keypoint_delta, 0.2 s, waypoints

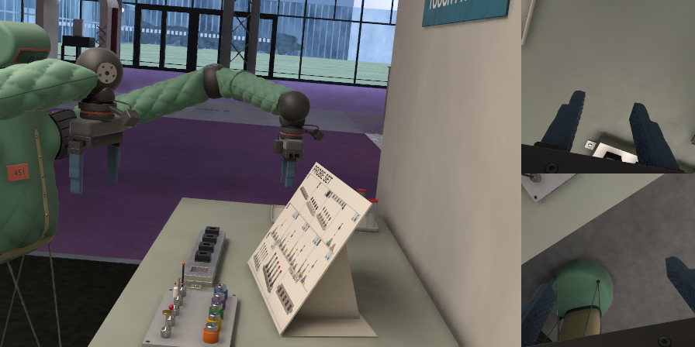R -293 281 1265, 0 100 0, -34 0 -94, 110. L 103 368 1858, -1 100 -1, 18 -1 -98, 46. Base. Camera 1375, 1 19 98, 100 -8 0

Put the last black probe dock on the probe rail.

R500500500 L529499547505500503499499502 B500500500
